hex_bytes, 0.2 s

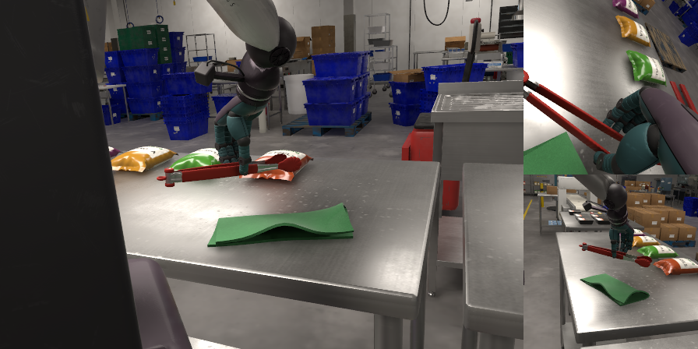R -62 196 765, -1 100 0, -56 0 83, 32, tips 15 19 125, 21 65 126, 3 66 126, -12 74 122, -27 88 110. Camera 297, -2 27 96, 100 7 0

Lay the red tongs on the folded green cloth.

77B6A38278037E59BED3F800800800800800800800800800800800800800800800
